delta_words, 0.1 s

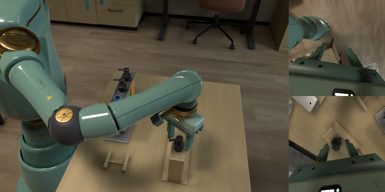R 101 620 512, 0 100 0, -71 0 71, 52. L -223 483 1184, -9 99 9, 71 0 70, 68. Base. Camera 776, 0 66 75, 100 0 0

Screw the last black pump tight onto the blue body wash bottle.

R left 1 down 17 tipaway 0 L right 0 B500500500
